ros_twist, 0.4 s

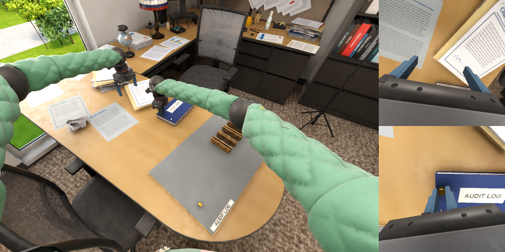R 896 198 51, 0 0 -100, 96 -29 0, 17. L 992 407 152, 0 0 -100, 85 -52 0, 110. Base. Head 2 48. Camera 147 8 783, 66 2 -75, 3 -100 0

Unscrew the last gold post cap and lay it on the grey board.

right_twist: {linear: {x: 0.000, y: 0.000, z: 0.000}, angular: {x: 0.00, y: 0.01, z: 2.04}}
right_gripper: {position: 0.010}
left_twist: {linear: {x: 0.000, y: 0.000, z: 0.000}, angular: {x: 0.00, y: 0.00, z: 0.00}}
left_gripper: {position: 0.110}
cmd_vel: {linear: {x: 0.000, y: 0.000}, angular: {z: 0.000}}
head: {pan: 0.00, tilt: 0.00}
